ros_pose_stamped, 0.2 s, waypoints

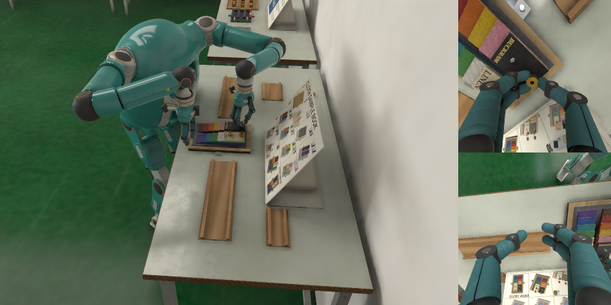R 434 -246 997, 0 1 -100, -57 82 0, 23, tips 0 -21 145, 12 19 146, -12 20 147. L 442 51 915, 0 0 -100, 21 98 0, 9, tips 0 12 144, 12 -15 146, -12 -12 145. Base. Camera 1231 -955 1813, -50 58 -64, 75 66 1
right_pose: {position: {x: 0.4335, y: -0.2460, z: 0.9972}, orientation: {x: -0.299, y: 0.954, z: 0.003, w: 0.003}}
right_gripper: {position: 0.0234}
right_thumb: {thumb_x: 0.0000, thumb_y: -0.0210, thumb_z: 0.1452}
right_index: {index_x: 0.0115, index_y: 0.0193, index_z: 0.1463}
right_middle: {middle_x: -0.0115, middle_y: 0.0197, middle_z: 0.1466}
left_pose: {position: {x: 0.4423, y: 0.0514, z: 0.9147}, orientation: {x: -0.106, y: -0.994, z: -0.001, w: 0.001}}
left_gripper: {position: 0.0089}
left_thumb: {thumb_x: 0.0000, thumb_y: 0.0123, thumb_z: 0.1444}
left_index: {index_x: 0.0115, index_y: -0.0149, index_z: 0.1456}
left_middle: {middle_x: -0.0115, middle_y: -0.0124, middle_z: 0.1455}
base: {forward: 0.0000, left: 0.0000, turn_left: 0.000}

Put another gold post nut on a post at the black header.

right_pose: {position: {x: 0.4335, y: -0.2457, z: 0.9974}, orientation: {x: -0.299, y: 0.954, z: 0.003, w: 0.003}}
right_gripper: {position: 0.0240}
right_thumb: {thumb_x: 0.0000, thumb_y: -0.0214, thumb_z: 0.1453}
right_index: {index_x: 0.0115, index_y: 0.0198, index_z: 0.1459}
right_middle: {middle_x: -0.0115, middle_y: 0.0196, middle_z: 0.1467}
left_pose: {position: {x: 0.4423, y: 0.0514, z: 0.9136}, orientation: {x: -0.106, y: -0.994, z: 0.000, w: 0.001}}
left_gripper: {position: 0.0000}
left_thumb: {thumb_x: 0.0000, thumb_y: 0.0047, thumb_z: 0.1415}
left_index: {index_x: 0.0115, index_y: -0.0074, index_z: 0.1428}
left_middle: {middle_x: -0.0115, middle_y: -0.0075, middle_z: 0.1433}
base: {forward: 0.0001, left: -0.0002, turn_left: 0.000}
